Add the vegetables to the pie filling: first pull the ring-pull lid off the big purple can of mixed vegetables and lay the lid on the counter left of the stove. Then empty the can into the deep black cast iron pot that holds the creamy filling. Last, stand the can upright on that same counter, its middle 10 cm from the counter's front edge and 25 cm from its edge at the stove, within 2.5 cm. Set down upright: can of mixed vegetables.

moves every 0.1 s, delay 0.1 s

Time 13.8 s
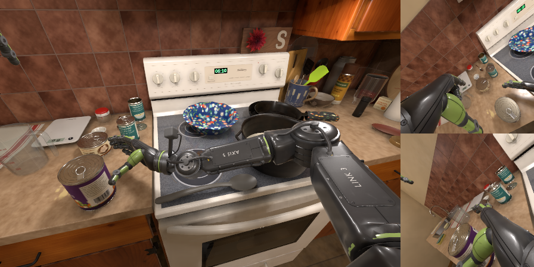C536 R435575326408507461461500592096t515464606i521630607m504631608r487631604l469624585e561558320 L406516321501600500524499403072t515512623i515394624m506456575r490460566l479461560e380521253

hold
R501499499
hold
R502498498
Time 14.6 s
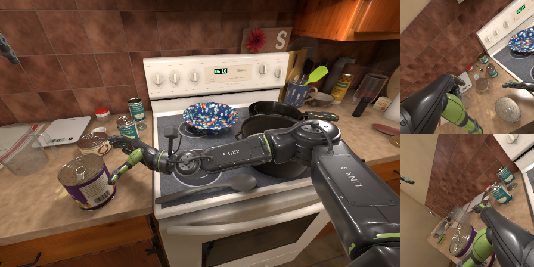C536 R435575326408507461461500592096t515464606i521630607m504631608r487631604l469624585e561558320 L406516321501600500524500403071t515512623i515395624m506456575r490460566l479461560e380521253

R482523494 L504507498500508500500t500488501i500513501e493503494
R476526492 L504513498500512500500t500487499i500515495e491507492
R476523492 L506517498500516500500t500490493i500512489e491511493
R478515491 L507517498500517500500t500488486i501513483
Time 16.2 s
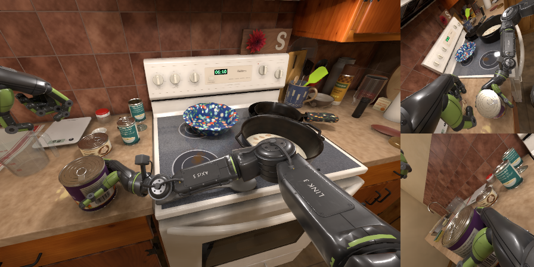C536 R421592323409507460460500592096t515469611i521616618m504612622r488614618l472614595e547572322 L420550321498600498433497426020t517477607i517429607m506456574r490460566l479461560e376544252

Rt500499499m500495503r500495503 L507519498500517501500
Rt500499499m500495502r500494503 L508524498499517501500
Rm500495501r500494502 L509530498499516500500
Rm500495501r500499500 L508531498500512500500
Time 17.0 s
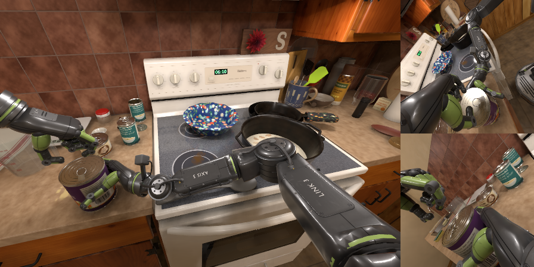C536 R417590320408507461461500592096t515468610i521617617m504605625r488609621l472614595e543570319 L420572318496600498412496452020t517477607i517429607m506456574r490460566l479461560e370552250

Rt501526512i500484505m500488501r500495501 L502512499
Rm500487501r500495501
Rt501518504i500488505m500482500r500491502l500499501 L502500499
Rt501517503i500488505m500481499r500491502l500499501 L502499499
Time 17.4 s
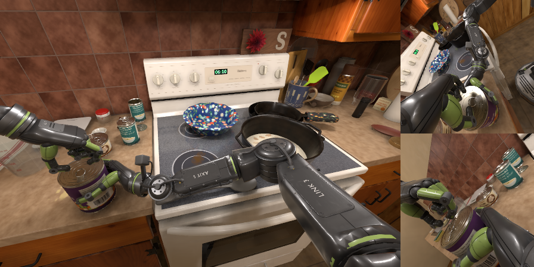C536 R417590320408507461461499592096t514490622i521604622m504600626r488602622l472613596e543570319 L421577318496600498412496452020t517477607i517429607m506456574r490460566l479461560e370555249

Rt501519504i499482507m500476498
Rt501524504i499481506l500499501
Rt501524503i499477505r500496500
Rt501525503i499475506m500481497r500498500
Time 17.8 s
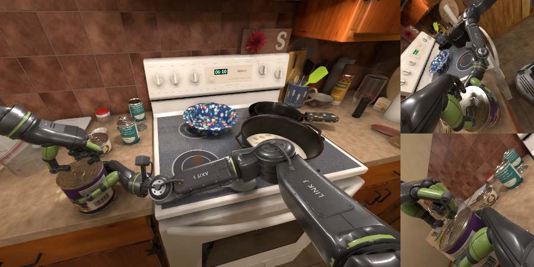C536 R417590320408506461461499592096t514488621i521610623m504596627r488599623l472612597e543571319 L421577318496600498412496452020t517477607i517429607m506456574r490460566l479461560e370555249

Rr500497500l500492505
Rt501523503m500480497r500495501 L502498499
L502497498
Rt500522503m501479498l500501500
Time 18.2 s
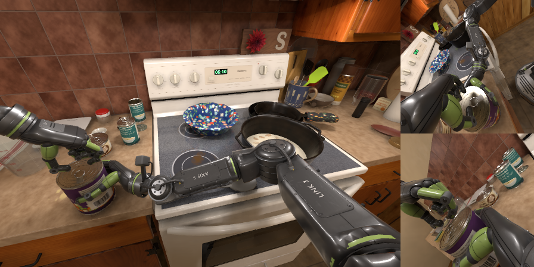C536 R421592322408506460460499592096t515490622i521608623m504597626r487599623l472605602e547573322 L425578320496600498413496452020t517477607i517429607m506456574r490460566l479461560e374557251

hold
hold
Rt500521503m500479498l500498502 L501500497
L499503492
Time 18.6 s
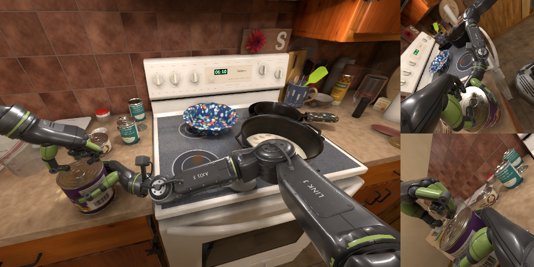C536 R421592322409506460460499592096t515489622i521608623m504597626r487599623l472606601e547572322 L425578320496600498412496452020t517477607i517429607m506456574r490460566l479461560e374556250

L499504491
L500505494
hold
Ri499478506l500501499
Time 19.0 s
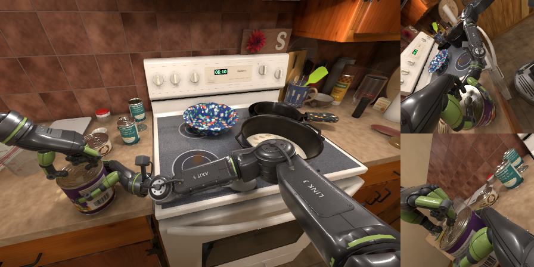C536 R421592322409506460460499592096t515490622i521608623m504597626r487599623l472604602e547572322 L424580318496600498412496452020t517477607i517429607m506456574r490460566l479461560e373557248

L501498500
hold
L501499499
L502500499
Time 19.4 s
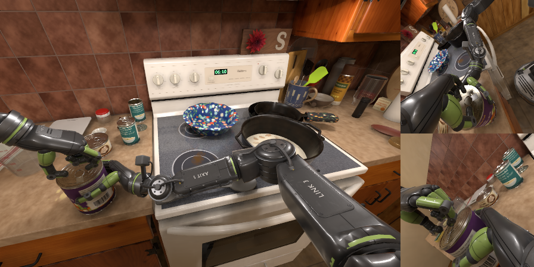C536 R421592322409506460460499592096t515489622i521612622m504598626r487600623l472605601e547573322 L424580318496600498413496452020t517477607i517429607m506456574r490460566l479461560e373558248

Lt501495500i500505500
L501499499
Li500505500
Li501505500
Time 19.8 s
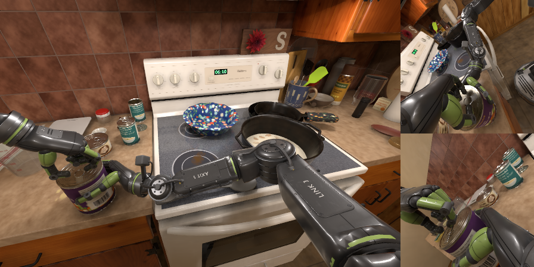C536 R421592322409506460460499592096t515488622i521612622m504598626r487600623l472605601e547573322 L424581318496600498412496452013t517473607i517433608m506456574r490460566l479461560e373558248

Lt500499500i501505500
Lt500498500i501505500
Lt500497500i500505500
Lt500496500i500505500
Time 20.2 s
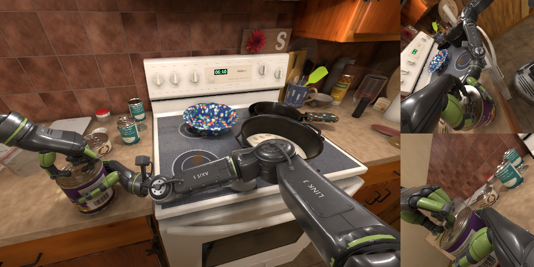C536 R421592322409506460460499592096t516487622i521612621m504598627r487600623l472605601e547572322 L424581318496600498413496452008t518471607i518439608m506456574r490460566l479461560e373558248

Lt500496500i500505500
Lt500496500i501505500
Lt500497500i501505500
Rt498523502i499474507m501478498r501494501l500501500 Lt500497500i501505500
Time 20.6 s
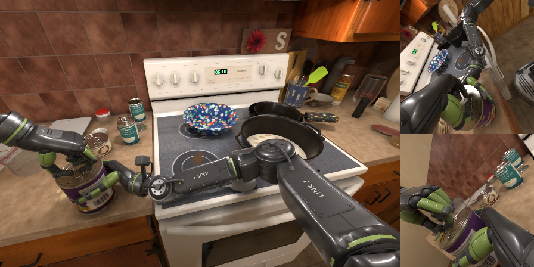C536 R421592322409506460460499592096t516487622i521612621m504598627r487600623l472605601e547572322 L424581318496600498413496452000t517466607i519445608m506456574r490460566l479461560e373558248

Lt500497500
Lt500497500
Ri499475507m501476498l500498501 Lt500496499
Rt497522502r500492501 L501500500t500495499
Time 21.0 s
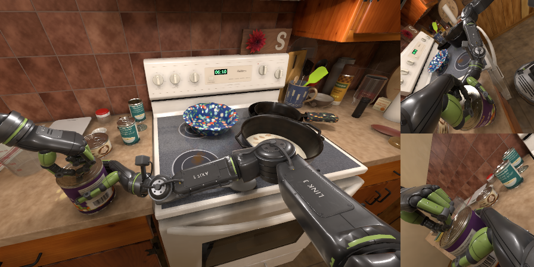C536 R421592322409507460460499592096t516488623i521611622m504599627r488601623l472606601e547572322 L424581318496600498413496452000t518463607i520448608m506456574r490460566l479461560e373558248

Lt500495500
Rm501477498r501494501l500501499 Lt500499499i500503499
Lt501493496i501508495m500500498r500500498l500500498
Lt502487491i503514490m500500497r500500497l501500497
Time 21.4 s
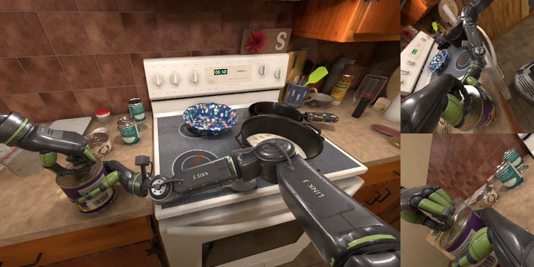C536 R421592322409507460460499592096t516488623i521614621m504599627r488601623l472605601e547572322 L424581318496600498413496452000t517460606i519449608m506456574r490460566l479461559e373558248

L502500499t503482487i504516487m500500497r500500497
Lt503482488i504516488m500500497r500500497l501499497
L501499499m500500497r500500497
Lm500500497r500500497l500500498
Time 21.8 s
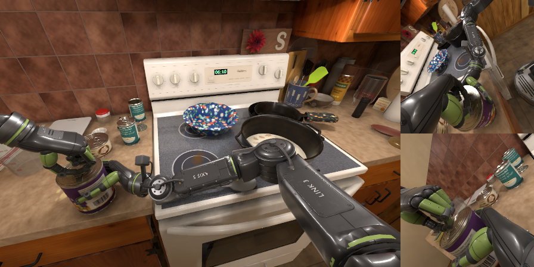C536 R421592322409507460460499592096t516488623i521614621m504599627r488601623l472605601e547572322 L424581318496600498412496452000t517459606i519450607m506456570r490460562l479460556e373558248

Lm500500497r500500497l500500498
Lm500500497l500500498
Lm500500497r500499497l500499498
Ri499471508r500494501 Lm500500497l500499498
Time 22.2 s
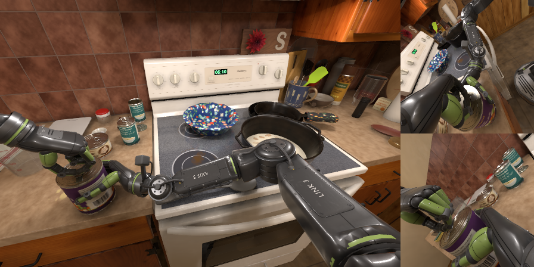C536 R421592322409507460460499592096t516488623i521614621m504599627r488601623l472605601e547572322 L424581318496600498412496452000t517459606i519450607m506456566r491460559l479460553e373558248

hold
Lm500499498r499499499l500499499
hold
Lr499498499
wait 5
L501495499t503484489i503514489
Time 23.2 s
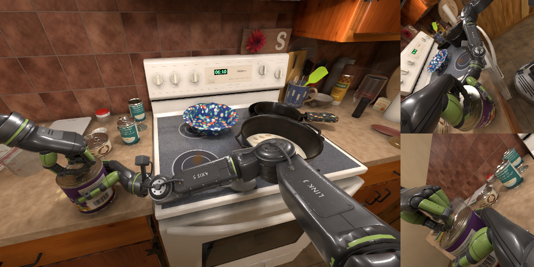C536 R421592322409507460460499592096t516488623i521612622m504599627r488601623l472605601e547572322 L424581318496600498413496452000t517459606i519450607m506455563r490457556l478458551e373558248

L501492499t502490493i502508494m500500502r500502502l501501502
L501492499t500509499i499489499m500501507r500502507l501501503
L502494499t499516501i497479501r500501506l500502505
Lt499517502i497481502r500501504l500501503
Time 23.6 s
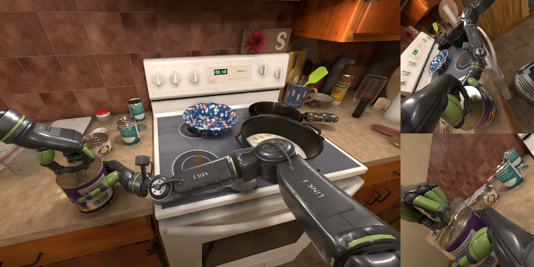C536 R421592322409507460460499592096t516488623i521612622m504599627r488601623l472605601e547572322 L424579318496600498413496452003t517466605i518440607m506456569r490459561l479460555e373557248

Ri500471507m500477498 Lt500511501m500500502r500500502
Lt500505500i500497500m500500505r500500502l500500502
Lr500500502
Lr500500502
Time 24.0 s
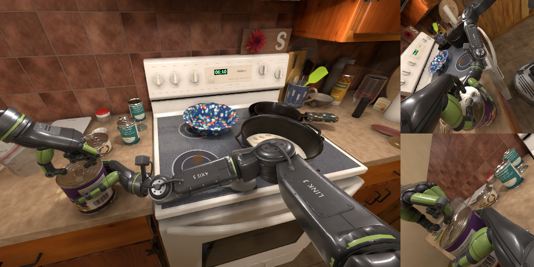C536 R421592322409507460460499592096t516488623i521610622m504599627r488601623l472605601e547572322 L424578318496600498413496452019t517477607i517429608m506456573r490459564l478460557e373557248

Lr500500502l501500502
L501499500
L500501501
L499503502l500501501
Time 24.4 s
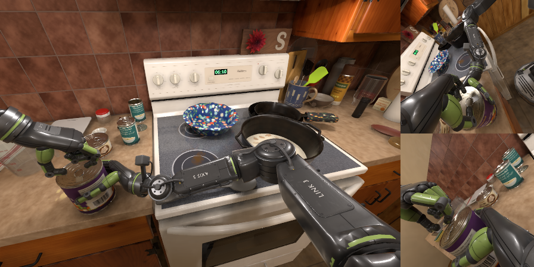C536 R421592322409506460460499592096t516488623i521609622m504599627r488601623l472605601e547572322 L424578318496600498412496452020t517478607i517429608m506456574r490460566l479460559e373557249

L499504501
L501504500
L501501499
hold
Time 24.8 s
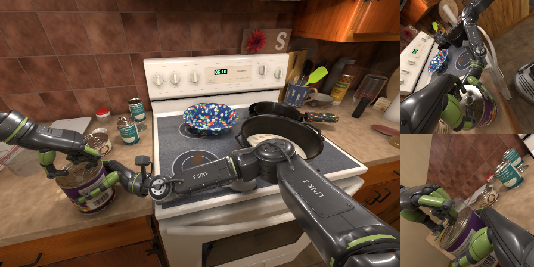C536 R421592322409506460460499592096t516488623i521609622m504599627r488601623l472605601e547572322 L424581319496600498413496452020t517478607i517429608m506456574r490460566l478461560e373558248

hold
L501500499
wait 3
L502500500
hold
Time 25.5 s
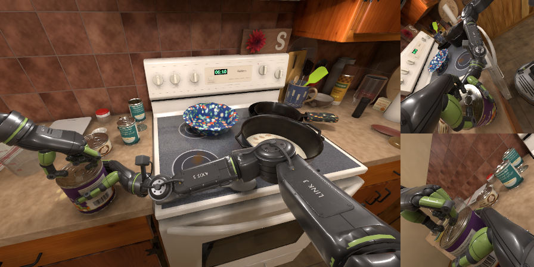C536 R421592322409506460460499592096t516488623i521609622m504599627r488601623l472605601e547572322 L424581319496600498413496452020t517478607i517429608m506456574r490460566l478461560e373558248

hold
L501499499
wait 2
L501500499
L501501499
L501501499
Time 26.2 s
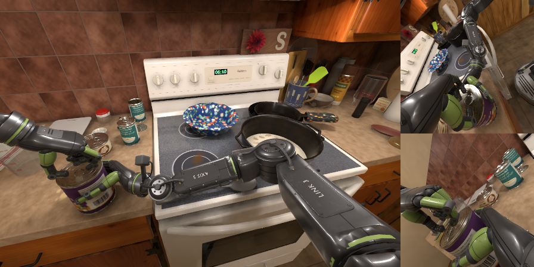C536 R421592322409506460460499592096t516488623i521609622m504599627r488601623l472605601e547572322 L424581319496600498412496452020t517478607i517429608m506456574r490460566l478461560e373558248

L501501499
L502501500
L502501500
L501501499
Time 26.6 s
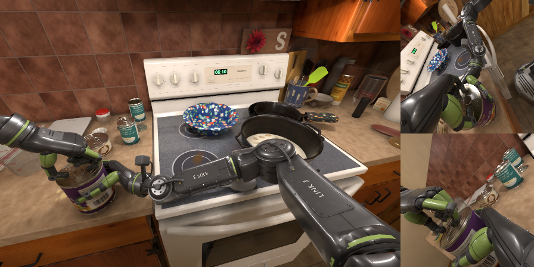C536 R421592322409506460460499592096t516488623i521609622m504599627r488601623l472605601e547572322 L424582319496600498412496452020t517478607i517429608m506456574r490460566l478461560e373559248

L501501499
hold
L501501499
Li499499500
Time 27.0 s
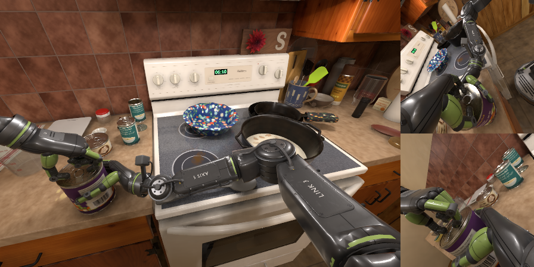C536 R421592322409506460460499592096t516488623i521609622m504599627r488601623l472605601e547572322 L424583319496600498412496452020t517478607i517429608m506456574r490460566l478461560e373559248

R501499499500500500500 L501499499
hold
hold
hold
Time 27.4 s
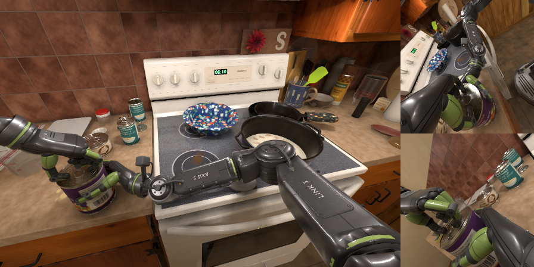C536 R421592322409506460460499592096t515488623i521609622m504599627r488601623l472605601e547573322 L424583319496600498412496452020t517478607i517429608m506456574r490460566l478461560e373559248

hold
hold
Lt500497500i500502500
Lt501495500i501505500
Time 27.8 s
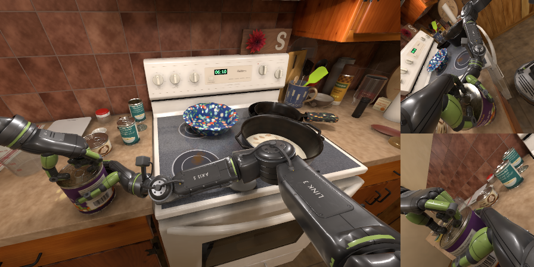C536 R421592322409506460460499592096t515488623i521609622m504599627r488601623l472605601e547573322 L424583318496600498412496452020t517478607i517429608m506456574r490460566l478461560e373559248

hold
Li500505500
Lt500498500i500505500
Li501505500
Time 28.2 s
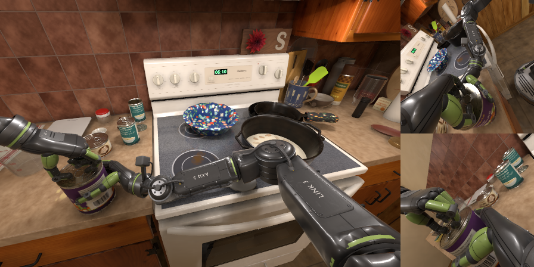C536 R421592322409506460460499592096t515488623i521609622m504599627r488601623l472605601e547573322 L424583318496600498412496452012t518473607i517434608m506456574r490460566l478461560e373559248

Lt500498500i500499500
Lt500497500i500499500
Lt500496500
Lt500500499i500502499
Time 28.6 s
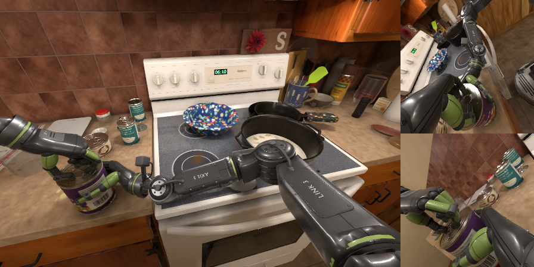C536 R421592322409506460460499592096t515488623i521609622m504599627r488601623l472605601e547573322 L424583318496600498413496452009t517470607i518435608m506456574r490460566l478461560e373559248

L501500500t501493496i502509496m500500498r500500498l501499498
L501501500t500494497i501508497m500500497r500500497l501500497
Rt498523502i498473506r501493501 L501502499t500496498i500506498m500500497r500500497l501500497
Lt500498499i500503499m500500497r500500497l500500498
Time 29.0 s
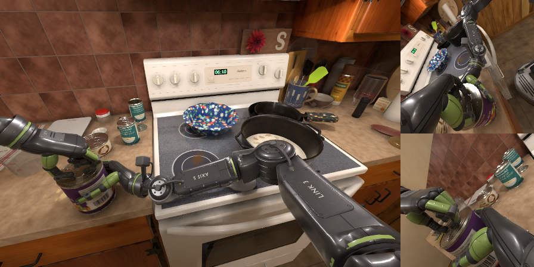C536 R421592322409506460460499592096t515488623i521609622m504599627r488601623l472605601e547573322 L424583319496600498412496452008t518469606i518437607m506456572r490460564l479461558e373559248

Lr500499499l500499499
L500501500
hold
hold
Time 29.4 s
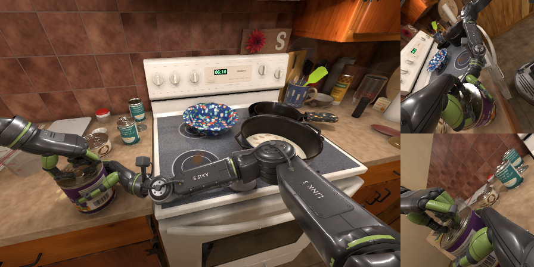C536 R421592322409506460460498592096t515489623i520609622m504599627r488601623l472605601e547573322 L424583319496600498412496452008t518469606i518436607m506456570r490459562l479460556e372559248

hold
hold
L501500499
hold
L501501499
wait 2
R500500500 L500499500
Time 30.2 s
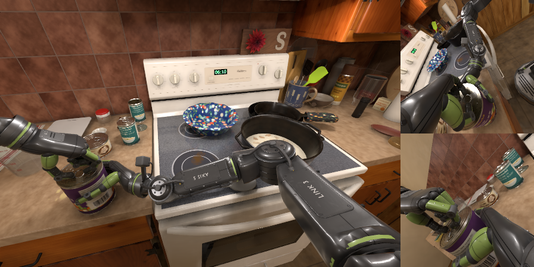C536 R421592322409506460460498592096t515488623i520609622m504599627r488601623l472605601e547573322 L424583319496600498412496452008t518469606i518436607m506456570r490459563l479460556e372559248

R500501500 L500497499
R501503500 L501496499
R501504500 L501494499t500497499i500504499m500500501
R501504500 L501493499
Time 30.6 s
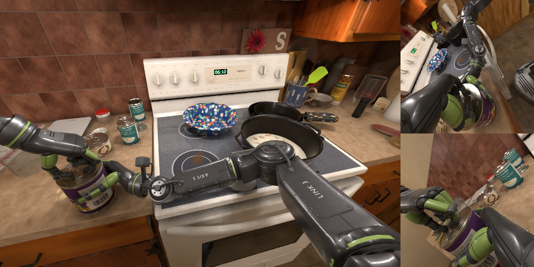C536 R421592322408506460460498592096t517488623i521609623m504599627r488601623l472605601e546574322 L423583319496600498412496452008t517469606i518437607m506456570r490459563l479460556e373559248

R501505499 L501492499t501496498i501505498
L502492500
L502491500i501506497
R501499499500500500500i499473506r500494501 L501499499500500500500t500499500
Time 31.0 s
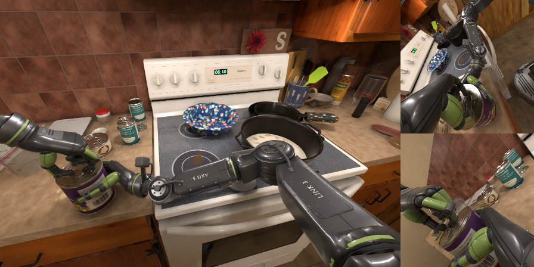C536 R421592322408506460460498592096t519488623i521609623m504599627r488601623l472605601e546573322 L423582319496600498413495452004t518466605i518437610m506456570r490459563l479460556e373558248

Lt500499501i502507496
Lt500498500i501506496
Rt494523502m501477498 Li501505497
hold
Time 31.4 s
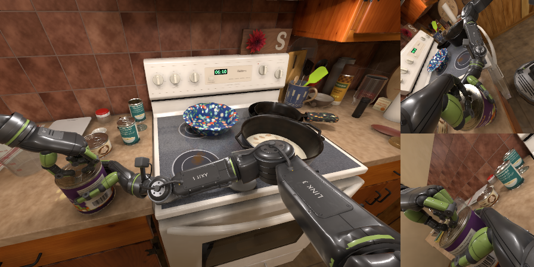C536 R421592322408506461460497592096t518488623i521609623m504599627r488601623l472605601e546573322 L424582318496600498413495452001t518464605i518439609m506456570r490459563l479460556e373559248

Li501506497
hold
hold
Lt500499500
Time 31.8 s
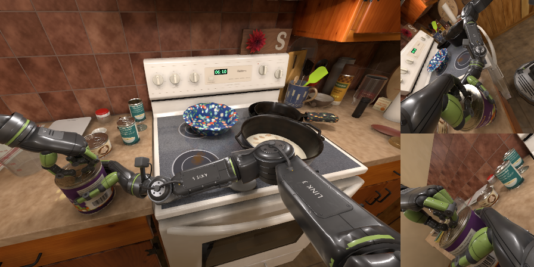C536 R421592322408506461460498592096t517488623i521609623m504599627r488601623l472605601e546573322 L424582318496600498413495452000t518463605i518439609m506456570r490459563l479460556e373559248

hold
hold
Li501506497
hold
hold
hold
Li501506496
hold
Lt499499500
hold
Lt500499500
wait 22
Rt493523502i500473507
hold
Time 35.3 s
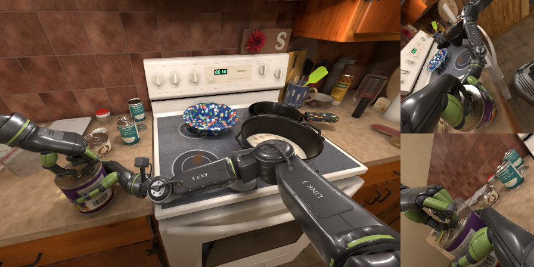C536 R421592322408506461460498592096t517488623i521609623m504599627r488601623l472605601e546573322 L424582318496600498413495452000t518461605i518440609m506456570r490459563l479460556e373559248

hold
Li501506497
hold
hold
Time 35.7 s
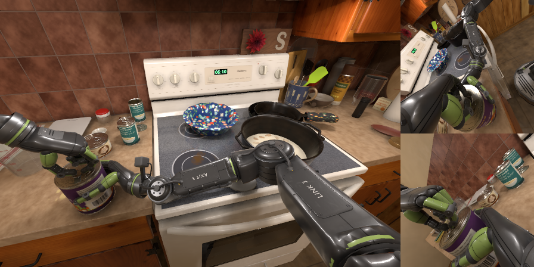C536 R421592322408506460460498592096t516488623i522613621m504599627r488601623l472605601e546573322 L424582318496600498413495452000t518461605i518440609m506456570r490459563l479460556e373559248

Li501506497
hold
Li501507496
Lt500499500
hold
Rt495523502i498468508m501478498r501495501 L500498499t500502501i501503497m500500501r500500501l500500501
Lt499510503i500495498m500500502r500500502l500500502
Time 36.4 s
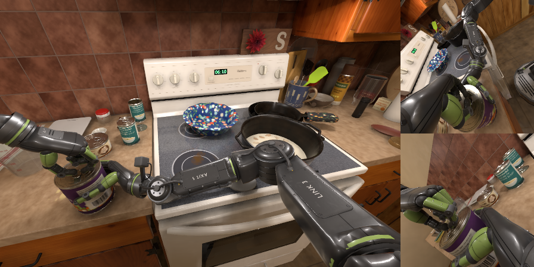C536 R421592322408506460460498592096t516488623i522613621m504599627r488601623l472605601e546573322 L424582319496600498413495452000t518460605i518441609m506456570r490459563l479460556e373559248

L500497498501500498500t499515501i499489498m500501503l500501503
L500496497503500496500t499514501i499489498m500500502r500500502
L501498497502500496500m500500502
L501500498501500498500r500501501
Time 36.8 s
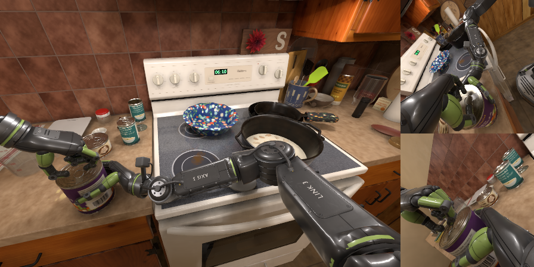C536 R421592322408506460460498592096t516488623i522613621m505599627r489601623l472605601e547574321 L423581318500600500412501452019t517476607i517429608m507456574r490459565l478461559e372559246

Lt500501500
hold
Li500501500
hold
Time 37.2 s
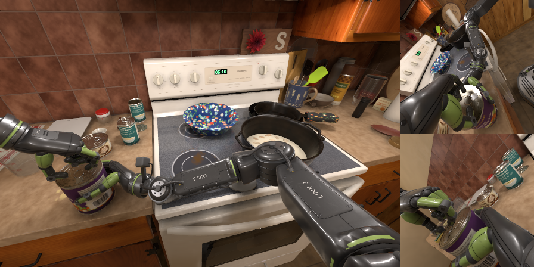C536 R421592322408506460460498592096t516488623i522613621m505599627r489601623l472605601e547574322 L423581318501600501412501452020t517477607i517428608m506456574r490460566l478461559e372559246

hold
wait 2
Rt496523502i499466508r500495501 L502501500
L503502500
L502502499
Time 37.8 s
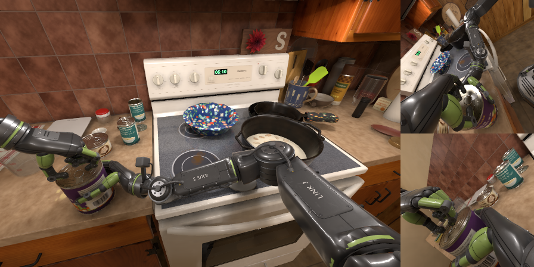C536 R421592322408506460460498592096t516488623i522612622m505599627r488601623l472605601e547574322 L424582318501600501412501452020t517478607i517429607m506456574r490460566l478461559e372560246

L501502499
hold
L501501499
hold
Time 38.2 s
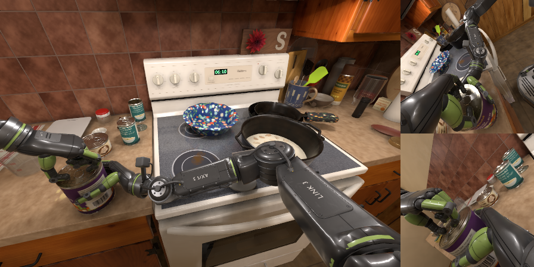C536 R421592322408506460460498592096t516488623i522611622m505599627r488601623l472605601e547574321 L424583318501600501412501452020t517478607i517429607m506456574r490460566l478461559e372560246

L501500499
L501500499
L502501499
hold
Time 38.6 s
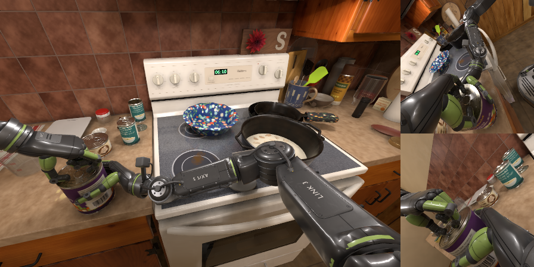C536 R421592322408506460460498592096t516488623i522611622m505599627r488601623l472605601e547574321 L424584318501600501412501452020t517478606i517429607m506456574r490460566l478461559e372560245

R501499499500500500500 L501499499
Li500499500
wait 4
Lt500498500i500502500
Lt500495500i500505500
